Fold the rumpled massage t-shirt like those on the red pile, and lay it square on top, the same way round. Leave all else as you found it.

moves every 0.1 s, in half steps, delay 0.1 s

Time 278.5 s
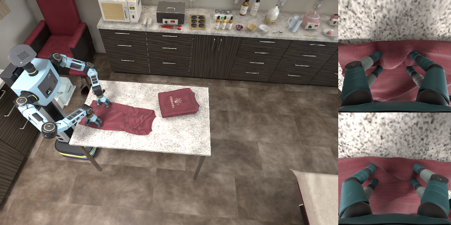C556 R339883478500600499402501519075t518454631i519546631m481546631r481454631e297805418 L351883531499600499598500481057t519539631i519465631m481465631r481535631e315832597

R466500506 L456500507
R466500506 L457500509
R466502506 L457500509
R466500506 L457502509
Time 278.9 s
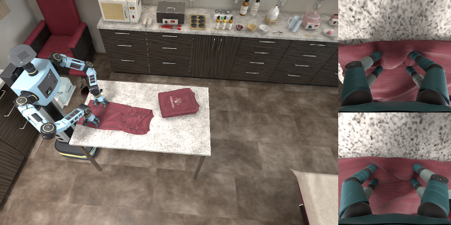C556 R334883479501600499402501519075t518454631i519546631m481546631r481454631e295806416 L344883532500600499598500481057t519539631i519465631m481465631r481535631e312833602

R465500507 L457502509
R465500507 L456500507
R466502506 L457500509
R467500507 L457500509
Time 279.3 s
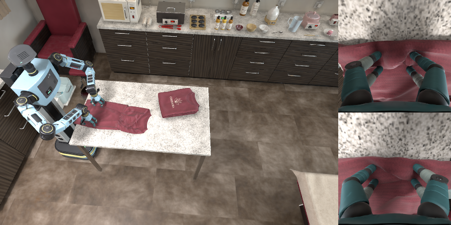C556 R328883480501600499402501519075t518454631i519546631m481546631r481454631e294806415 L337883533500600499598500481057t519539631i519465631m481465631r481535631e310834605

R467500507 L457502509
R467500507 L456502507
R467500507 L457500509
R466500506 L457500509
